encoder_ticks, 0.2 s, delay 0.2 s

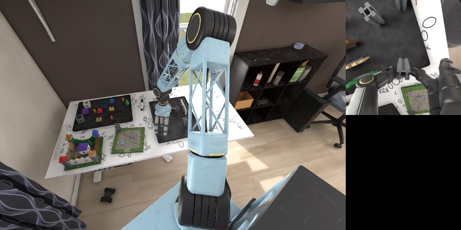R joints 45 42 26 114 -33 32 -126, 606 -243 107, 0 0 -100, -65 76 0, 22, tips 0 -25 175, 30 102 174, 0 21 177, -30 98 175. Torso joints 480. Base. Camera 4 153 923, 55 -43 -72, -62 -79 0
2557,2524,2344,3342,1669,2411,614,22,0,-25,175,30,102,174,0,21,177,-30,98,175,480,0,0,2048

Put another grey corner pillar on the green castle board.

2467,2516,2352,3361,1659,2407,673,8,0,-13,171,30,108,170,0,2,170,-30,95,176,480,0,0,2048
